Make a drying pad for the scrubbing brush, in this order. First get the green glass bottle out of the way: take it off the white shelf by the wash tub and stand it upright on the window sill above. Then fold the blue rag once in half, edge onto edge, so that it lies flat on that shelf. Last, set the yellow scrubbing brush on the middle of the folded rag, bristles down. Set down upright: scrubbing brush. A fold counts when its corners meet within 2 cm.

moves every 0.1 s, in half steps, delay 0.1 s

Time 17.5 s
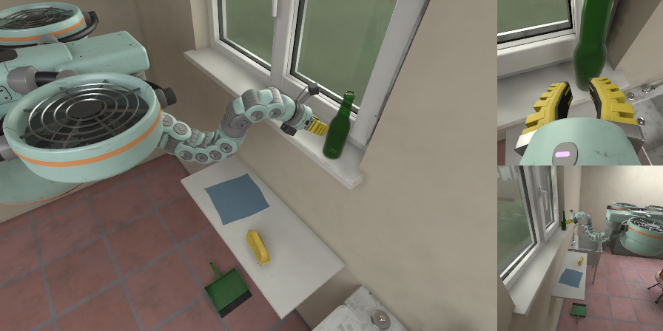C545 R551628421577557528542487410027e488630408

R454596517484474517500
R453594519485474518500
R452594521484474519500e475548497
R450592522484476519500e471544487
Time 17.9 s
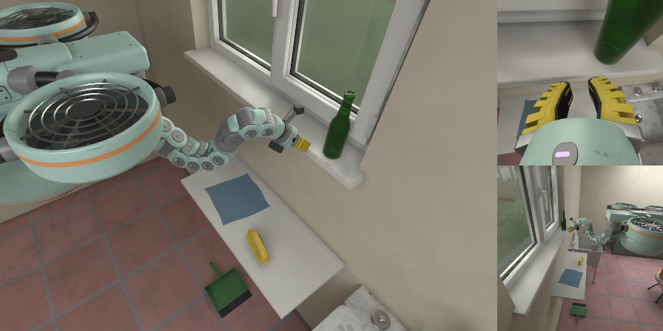C545 R541649424565568534559483421027e482642408

R448592523482476520500e469538484
R448588523482476520500e472530485
R447588525485476521500e471528487
R447586525485478521500e473522491
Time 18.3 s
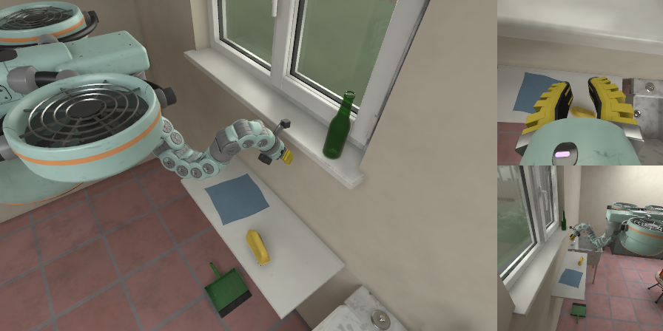C545 R530668429548581534575483436027e475651405

R446586524483478522500e474516495
R446584524483478522500e479510501
R448578523483478522500e482504504
R450576522481478523500e491504515
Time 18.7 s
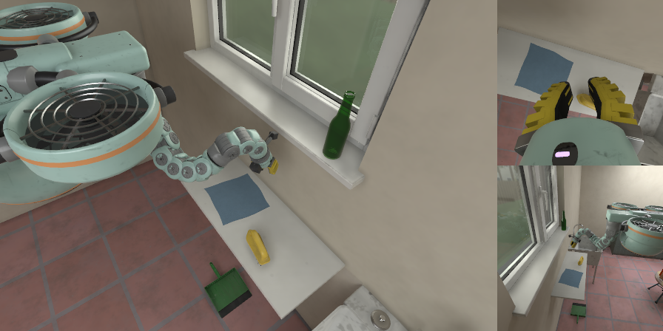C545 R518687434528591529587489451027e470655403

R450572522481478523500e495506522
R450570522482480520500e495508526
R460556515488486515500e495514522
R474536511492490510500e496516517
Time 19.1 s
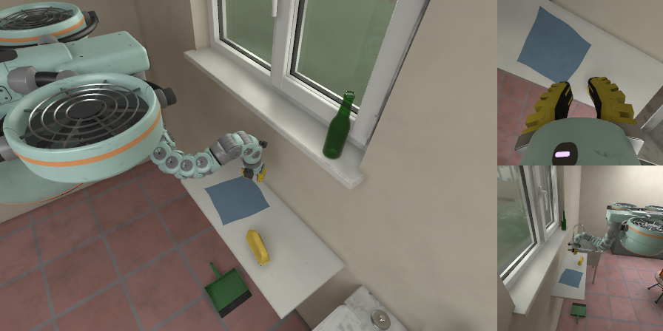C545 R508703439509598520594498466027e468656408

R485520507
hold
hold
hold
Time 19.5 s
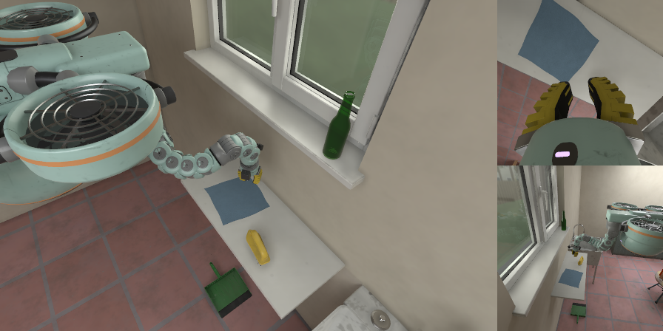C545 R505707440506598518595500469027e467659410

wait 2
R500506500
R500518500e501518502
R500532500e501532502
R500542500e501540502
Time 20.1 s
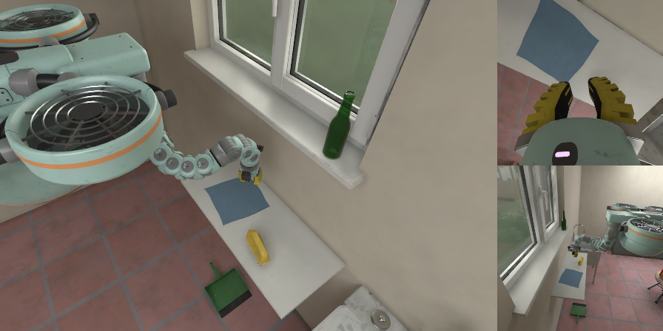C545 R505710440506598518595500469027e467660410

R500546500e499542503
R500544500e499540503
R500536500e500536500
R500536500e500538500
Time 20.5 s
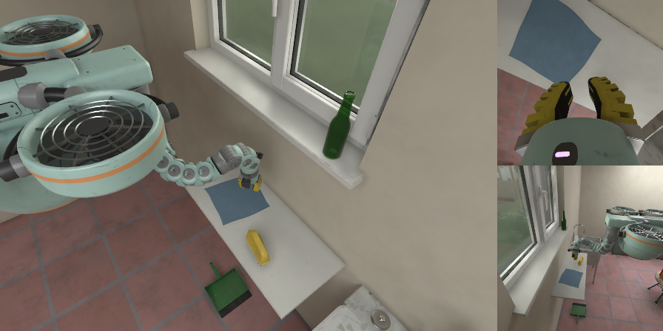C545 R505720440506598518595500469027e467671410

R500536500e500538500
R500534500e502536499
R500540500e500540500
R500540500e500540500
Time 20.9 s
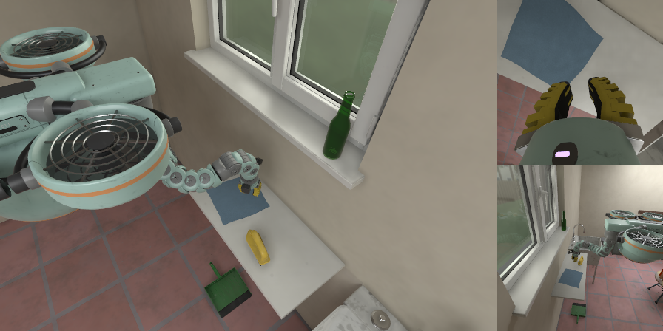C545 R505729440506598518595500469027e467680410

R500538500e500538500
R500538500e500538500
R500538500e500538500
R500538500e500538500
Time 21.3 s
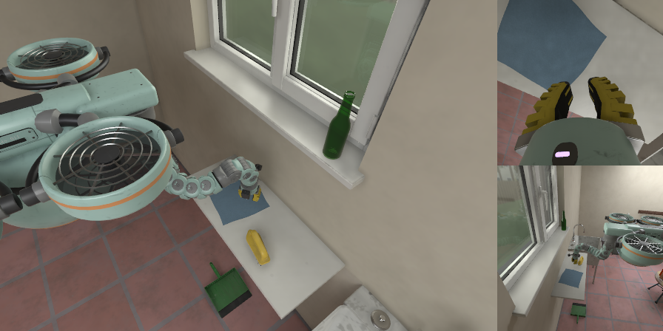C545 R505737440506598518595500469027e467688410

R500536500e500536500
R500536500e500536500
R500532500e502536499
R500524500e503532498
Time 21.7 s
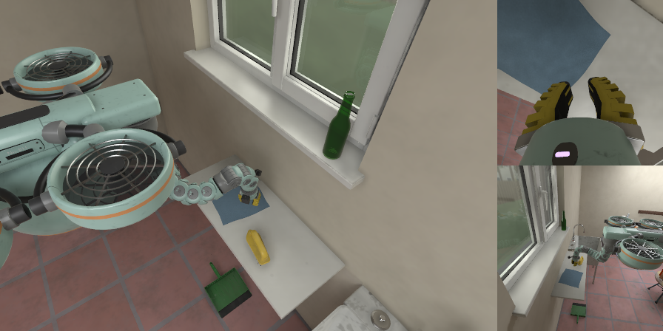C545 R505744440506598518595500469027e467694410

R500512500
hold
hold
hold
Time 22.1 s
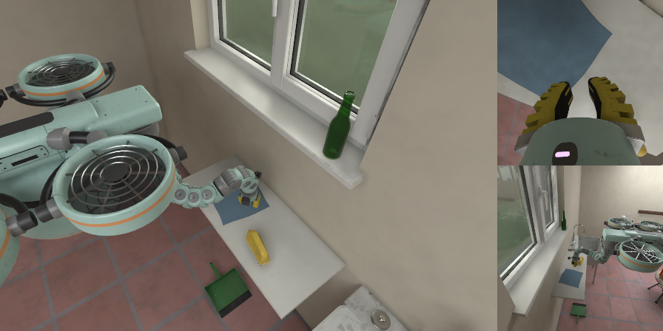C545 R505746440506598518595500469027e467698410

R500502500
hold
R520508513
R547516530
R564520543
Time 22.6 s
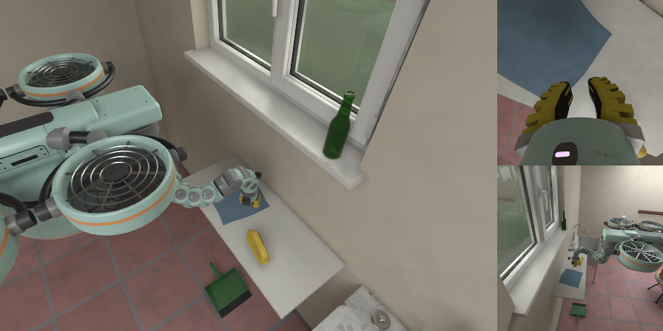C545 R508748442506598518595500469027e471699415

R566524546
R562524547e545502585
R551520541499502498500
R538514528
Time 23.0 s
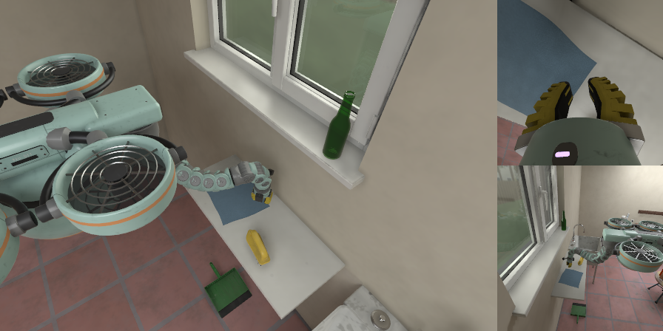C545 R522753452505598518595501469027e481698434

R518508515499500498500
hold
hold
hold
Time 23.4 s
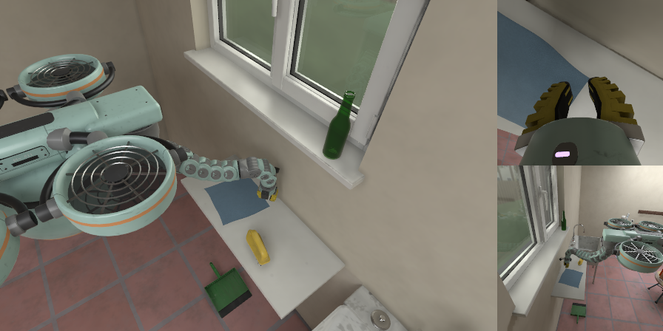C545 R525754455505598518595500469027e483696437

R500508500
R498536497
R497558495502500499500
R495558496
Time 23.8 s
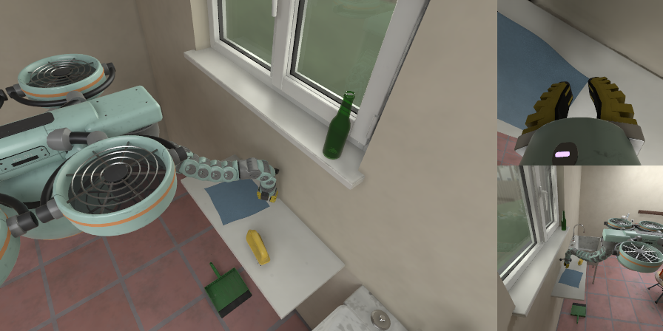C545 R525758455506598518595500469027e483697438

R499542498
R500524500
R499510498
R501504502
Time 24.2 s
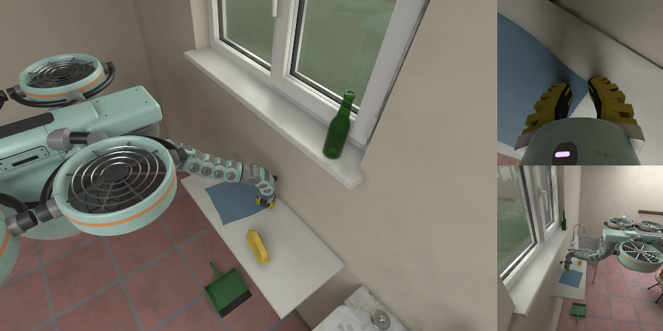C545 R525767454506598518595500469027e485698440

R501506502
hold
hold
R497504499500500500473
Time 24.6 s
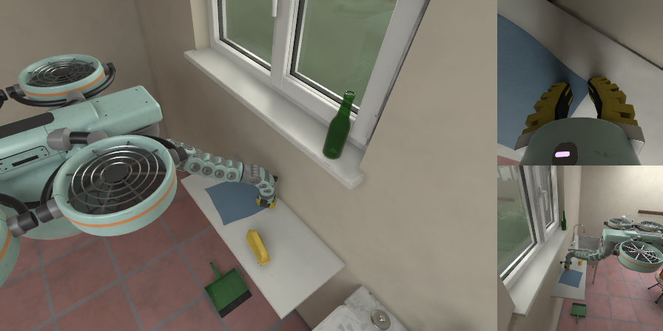C545 R525768454506598518595500469026e485698440

hold
hold
hold
hold
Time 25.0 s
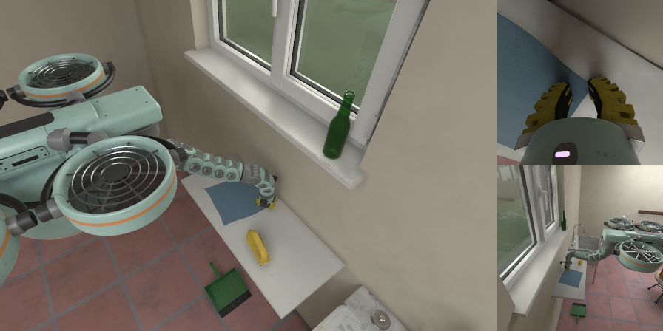C545 R525768454506598518595500469024e485698440

hold
hold
hold
hold
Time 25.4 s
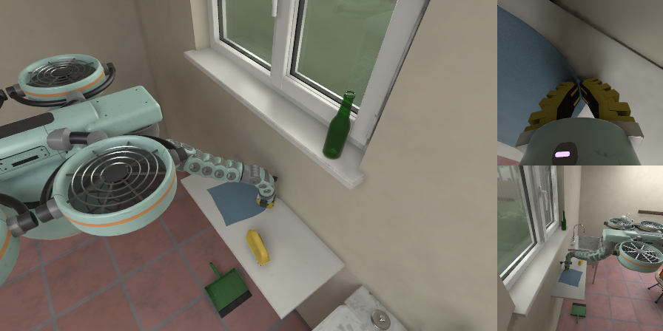C545 R525768454506598518595500469001e485698440

hold
hold
R494494499496494500500
R487480498489484502500
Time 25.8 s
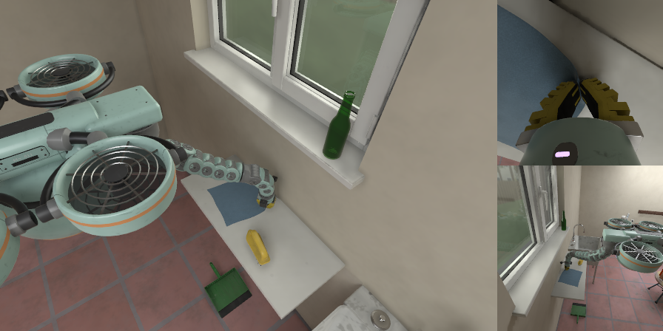C545 R525768454506598518595500469000e484699440

R484470501485474502500
R480466498480470503500
R476464496482466502500
R470468493489464502500
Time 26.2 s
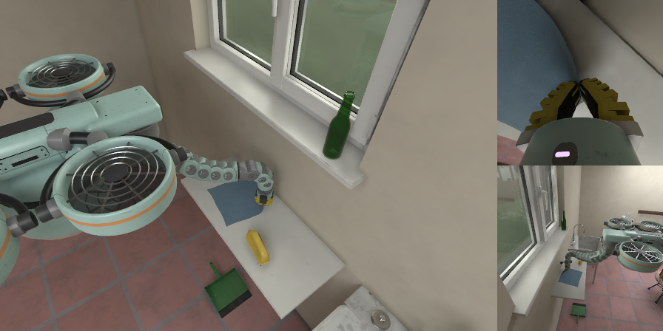C545 R521761454503600507599498488000e480700439

R465470489494464501500
R460470485496462500500e475504459
R455472483497460499500e472498451
R452476480499460498500e473492444
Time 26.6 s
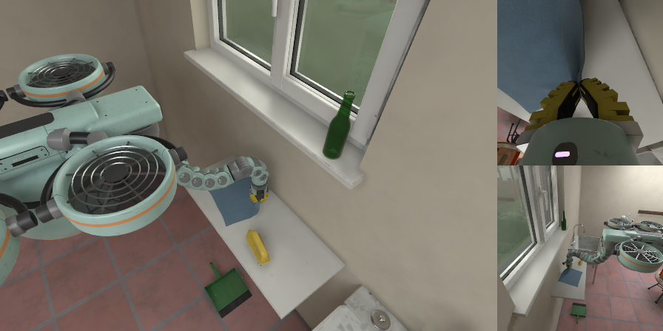C545 R514754451503600503599497512000e475702433

R449484478502460499500e471490438
R448488476502460499500
R447494474502462499500
R447500474502462499500
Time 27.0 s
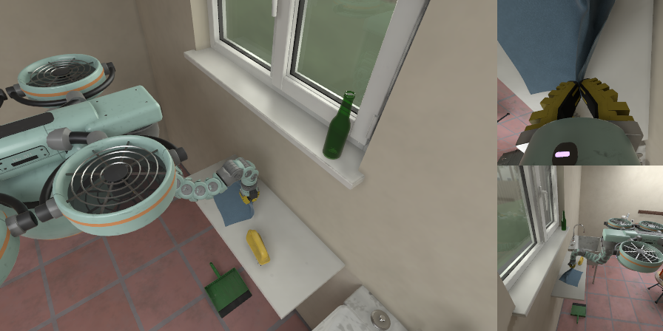C545 R502750446505600504590494544000e467700417

R449506475501460502500
R451512474499460503500
R457518472498462501500
R458522474498462501500
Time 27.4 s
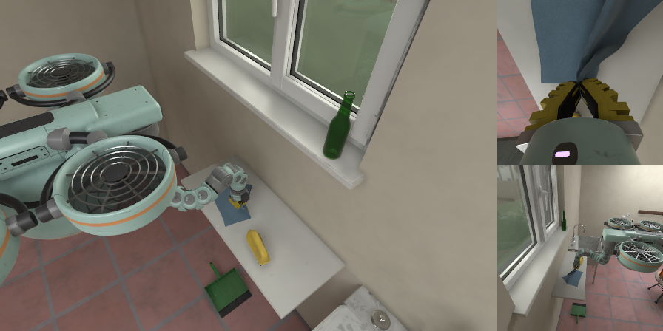C545 R492751440505600505573493568000e459701408

R465526477497462502500
R471528480497462502500e475518490
R477530481495462503500e475522494
R480532482497464502500
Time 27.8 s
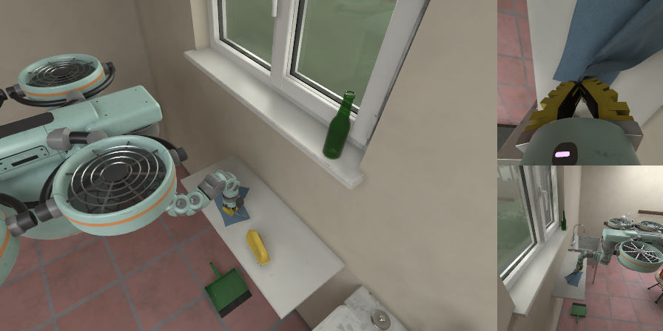C545 R485756436503600503554496584000e454703405

R486530485497470502500
R488524488497478502500
R494514494498488501500
hold
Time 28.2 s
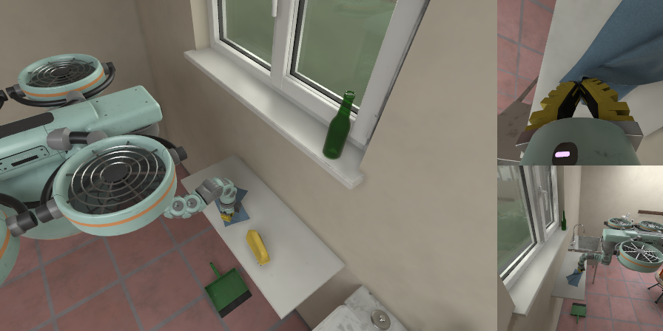C545 R482763432501600501533499594000e451706404

R502500499
hold
hold
hold
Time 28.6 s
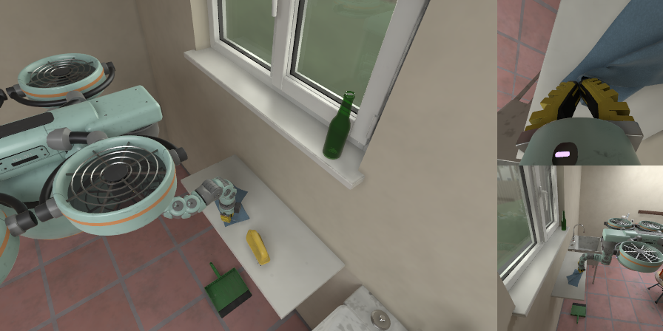C545 R481763432501600501532499595000e451706404

hold
hold
hold
hold
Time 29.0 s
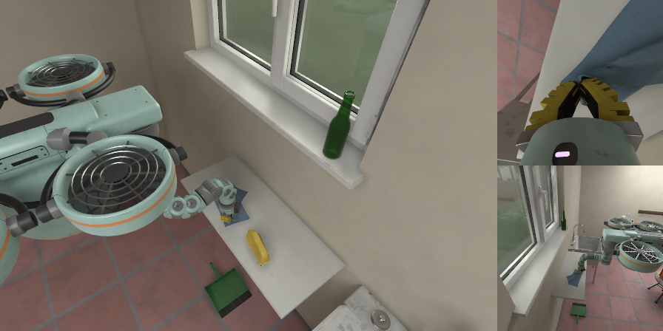C545 R481763432501600501532499595000e451706404

hold
hold
hold
hold
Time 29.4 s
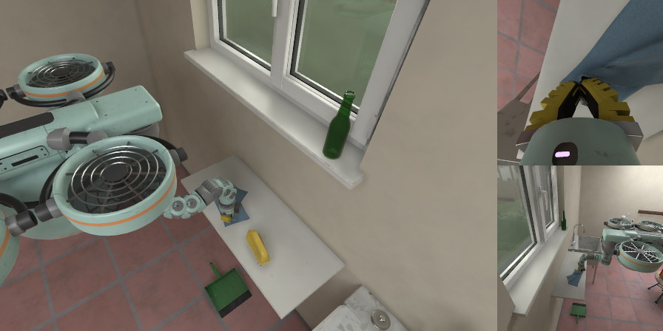C545 R481763432501600501532499595000e451706404

hold
hold
hold
hold
hold
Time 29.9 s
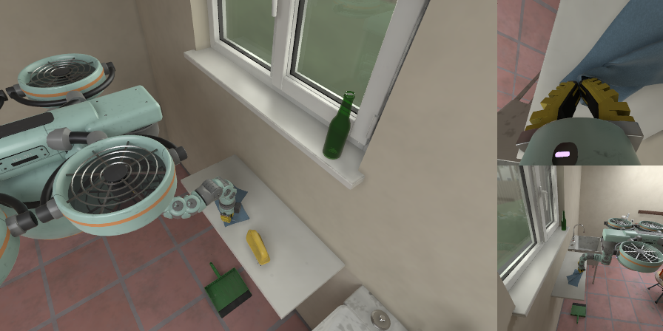C545 R481763432501600501532499595000e451706404

hold
hold
hold
hold
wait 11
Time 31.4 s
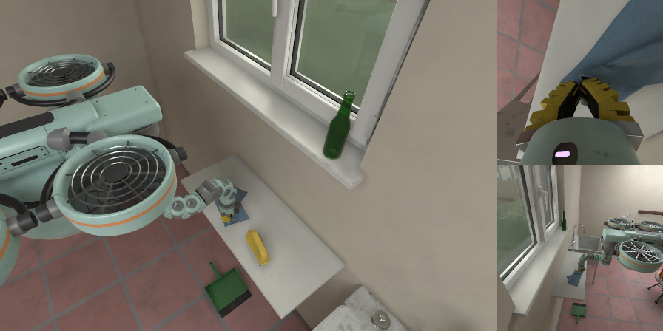C545 R481763432501600501532499595000e451706404

hold
hold
hold
hold
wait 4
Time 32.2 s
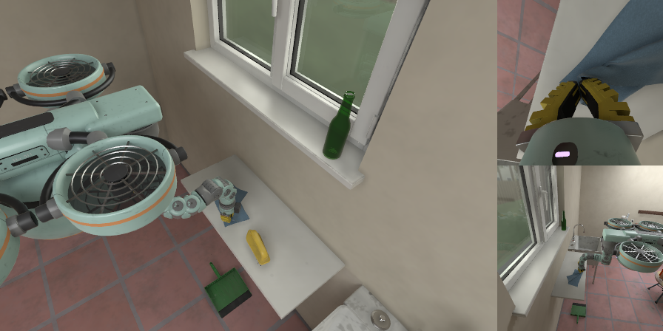C545 R481763432501600501532499595000e451706404

hold
hold
hold
hold
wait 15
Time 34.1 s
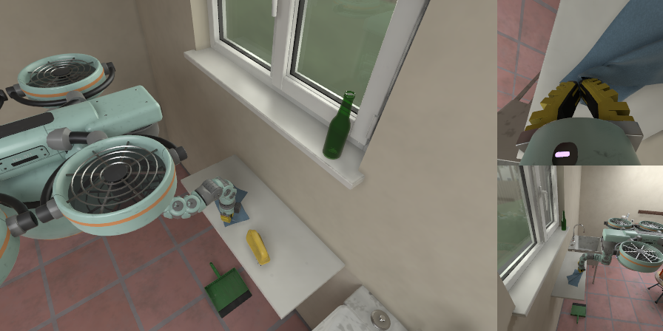C545 R481763432501600501532499595000e451706404

hold
hold
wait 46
R496500498
R495500496500500500532e492506498
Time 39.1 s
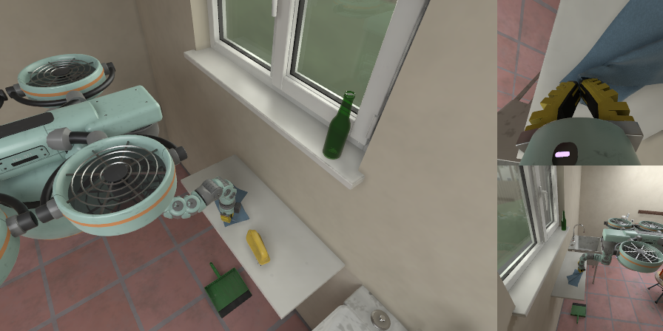C545 R481763432501600501532499595000e451706404

hold
hold
hold
hold
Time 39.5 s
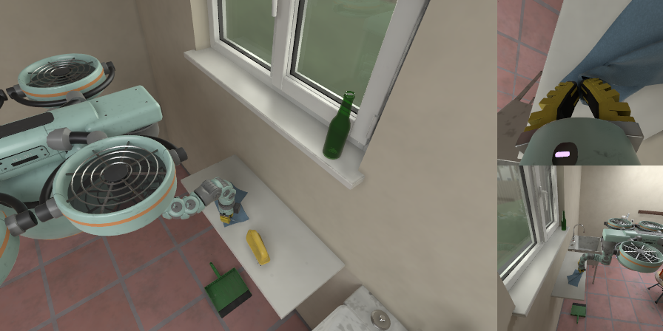C545 R481763432501600501532499595009e450707404

hold
hold
hold
R500496500
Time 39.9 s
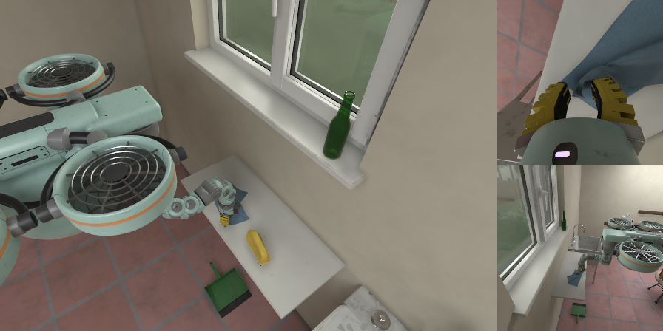C545 R481763432501600501532499595034e450707404

R501474502
R502452508502502499500
R509456523503512498500
R516474537506526499500e519492516
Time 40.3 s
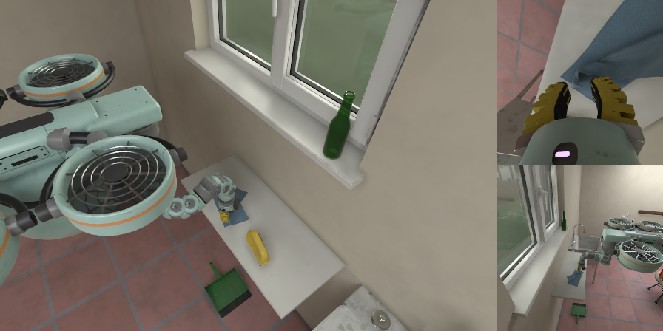C545 R482756434502600502535497594034e452704404

R520484551508534498500e527492525
R524488558508536498500e528498534
R525492560504538500500e532496541
R525494560503540501500e534496547
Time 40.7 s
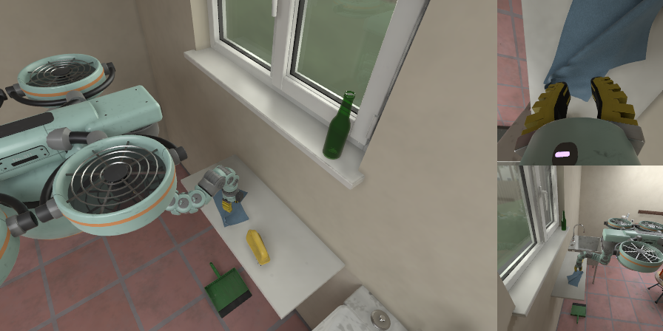C545 R487753446504600507559492580034e458703411

R525496560501538502500e533496553
R527498559499538503491e533492557
R526502557499538503500e528494560
R525504555497538502500
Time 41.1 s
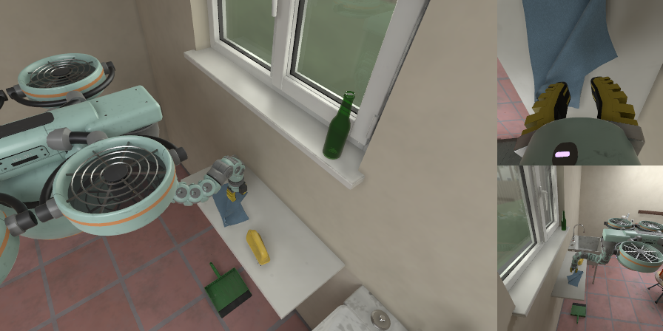C545 R491753457503600506578494563034e464702420

R523506556495538503500
R523506556495536503500e518492576
R519506547495528503500
R518504536496520500500
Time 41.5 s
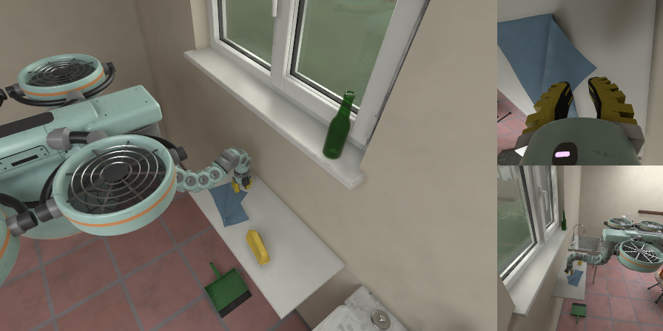C545 R496755469500600502592499539027e468701436

R510504520497510499500
hold
hold
hold
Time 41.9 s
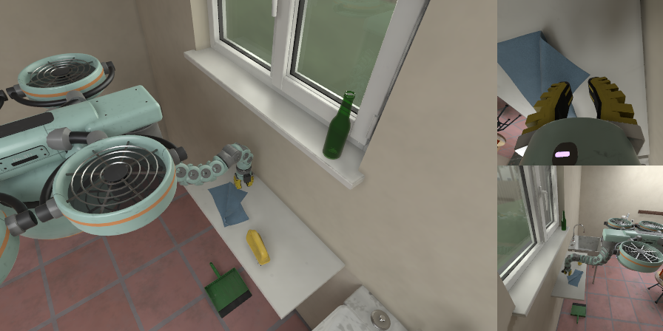C545 R498755473500600500594500533027e469700444

hold
R500500500
R501512497
R500532493500502500500
R499544491
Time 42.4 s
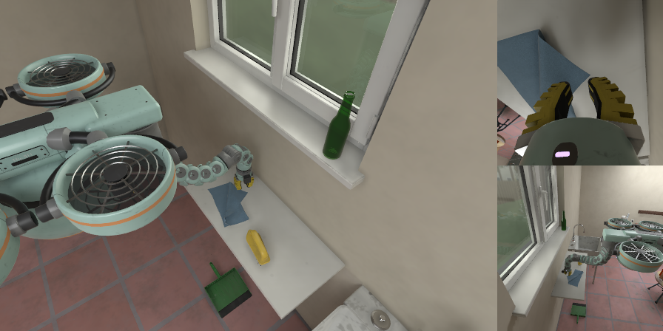C545 R498757473500600500594500533027e469701444

R500544493500502500500
R501540497
R499534498
R499524498
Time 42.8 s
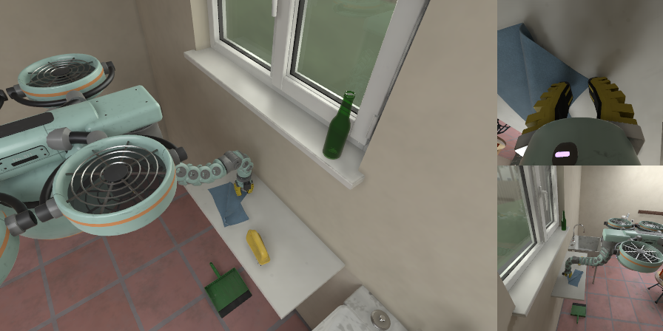C545 R498767471499600500595501532027e467705445

R502514499
hold
hold
R496506498
